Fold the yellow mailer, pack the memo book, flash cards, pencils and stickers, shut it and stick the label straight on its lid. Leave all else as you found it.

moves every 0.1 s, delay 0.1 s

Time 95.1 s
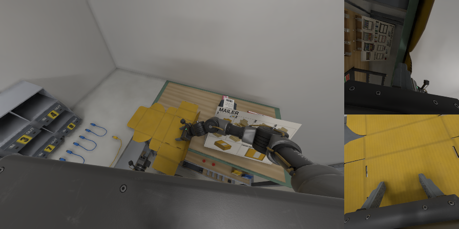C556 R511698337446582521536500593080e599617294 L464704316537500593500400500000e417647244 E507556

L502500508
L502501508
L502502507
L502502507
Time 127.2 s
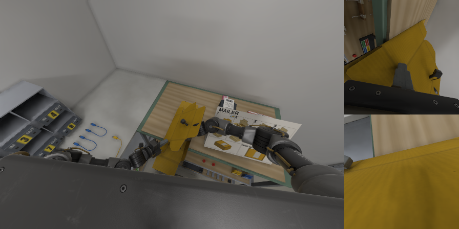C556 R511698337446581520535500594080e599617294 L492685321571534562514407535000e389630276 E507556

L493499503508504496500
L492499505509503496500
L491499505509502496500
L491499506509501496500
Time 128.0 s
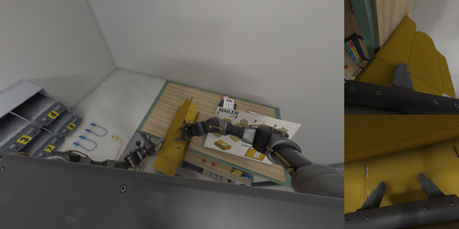C556 R511698337446582520535500594080e599617294 L486683323577510563505401510000e389632273 E507556

L487503507512497495500
L484504509514494494500
L483506509513490494500
L483508508511487494500
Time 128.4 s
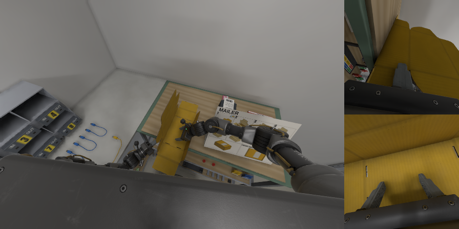C556 R511698337446582520535500594080e599617294 L481684326574494567498400493000e396638266 E507556

L484510504507485495500
L483511499503484496500
L481506489500489498500
L478501479
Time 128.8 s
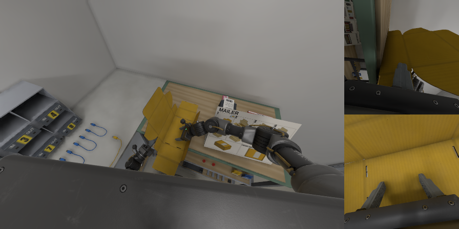C556 R511698337446582520535500594080e599617294 L474687326560484579494401484000e406644255 E507556

L477499473
L478499471
L479499472
L479497475499499500500
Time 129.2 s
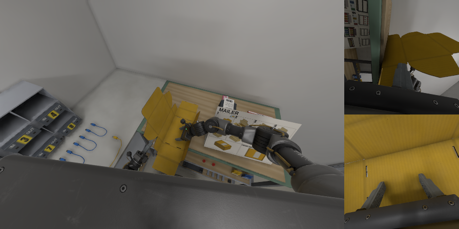C556 R512698337446582520535500594080e599617294 L466687315558484580494401484000e398641248 E507556

L481496486495498502500
L482495496489497505500
L483494504486497506500
L484494504484497507500
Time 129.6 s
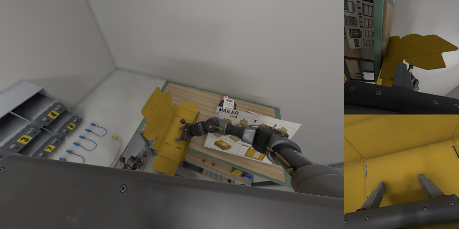C556 R511698337446582520535500594080e599617295 L458685310556494583499400494000e386634247 E507556

L484494505485497507500
L484493504485497507500
L484493504485497506500
L483493504484497506500
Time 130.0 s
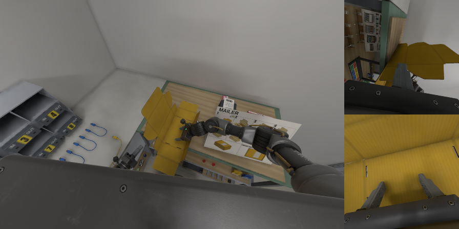C556 R511698337446582520535500593080e599617294 L452682311552516584507401514000e373624251 E507556

L482493504485497507500
L482493504485497507500
L483493504485496507500
L483494504485496506500
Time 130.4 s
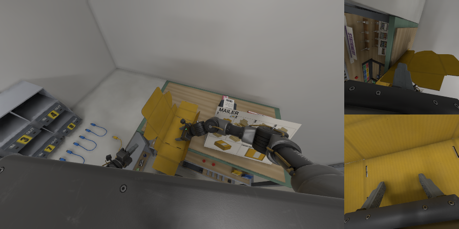C556 R511698337446582520535500593080e599617294 L445679312546537581515407534000e364615254 E507556

L484494503485497506500
L483494503485497507500
L483493503485497507500
L484492502485497506500
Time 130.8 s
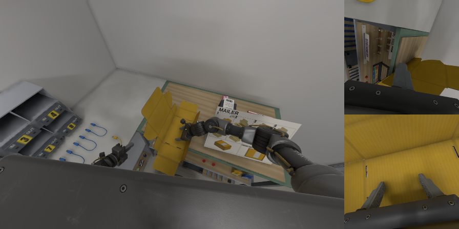C556 R511698337446582520536500593080e599617294 L438677312537557573521418553000e357605258 E507556

L490494502490498504500
hold
hold
hold
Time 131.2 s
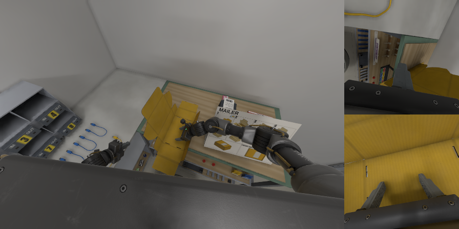C556 R511698337446582520536500593080e599617294 L435674312533566567523425562000e355600260 E507556

R506496498
R511490495
R515481495
R516477493
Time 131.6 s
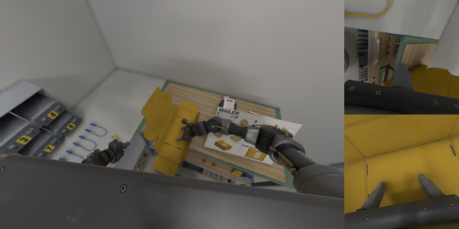C556 R515694334447582520536501593080e604615292 L435675311533566567523425562000e355600258 E507556

R516473494 L500500499
R514473495
R514475496
R514477496500499500500
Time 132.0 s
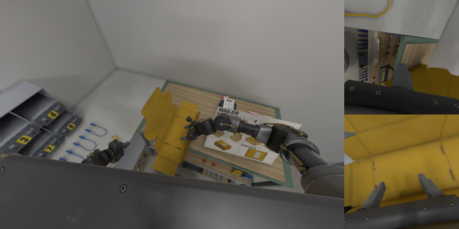C556 R521684333447582520536500593080e612610292 L435675312533566567523425562000e355600259 E507556

R511484498501494497500
R508492500502488494503
R505497503503484493500e494483518
R505499504503483492500
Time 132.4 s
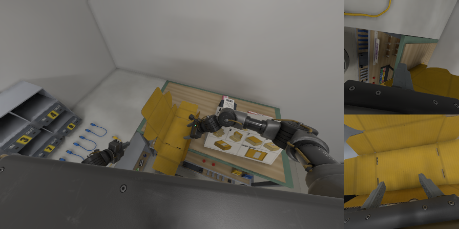C556 R524679333450585516524496597083e613604296 L435675312533566567523425562000e355600259 E507556

R505499504503483492495
R506499503503483492494
R507499503503483492500
R506498503503483492500
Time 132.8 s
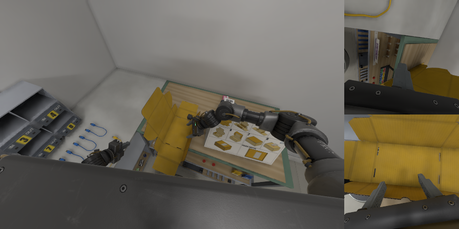C556 R527679334456589509500490600077e610598302 L435675312533566567523425562000e355600259 E507556

R506498504503483492500
R506499504504483492500
R506499504504483492500
R507498504503483492503
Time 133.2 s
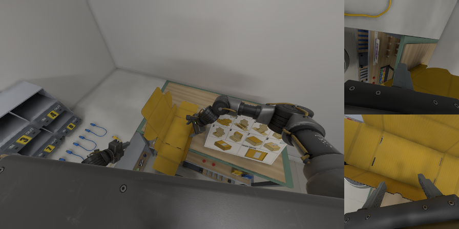C556 R529678335464593504476487596077e606593307 L435675312533566567523425562000e355600259 E507556

R507497505503483492500
R507498505503483492497
R506499505503483492500
R506498505503483492493
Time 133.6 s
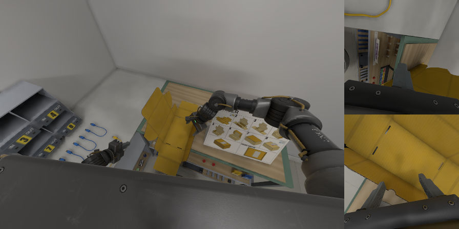C556 R532678338474596501454486588074e601589311 L435675312533566567523425562000e355600259 E507556

R506498505503483492500
R506497504503483492500
R506497504504483492500
R506497505504483492500e487486509
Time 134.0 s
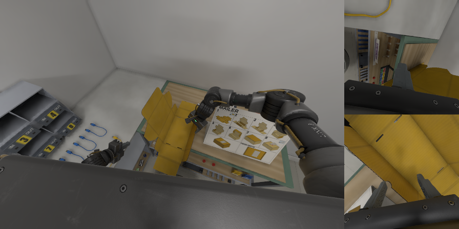C556 R534676339484599501433489574073e596584315 L435675312533566567523425562000e355600259 E507556

R506498505503484492503
R507498505503484492500
R507498505503483492497
R507498506504483493494
